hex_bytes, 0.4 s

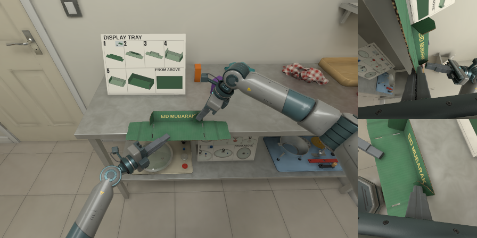R 91 548 539, -37 91 16, 41 0 91, 0. L -53 591 459, 73 0 68, 0 -100 0, 1. Base. Head 0 46. Camera 1452, 0 72 69, 100 0 0

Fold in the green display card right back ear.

832820832800800800FFF800800800800800800FFB800800800800800
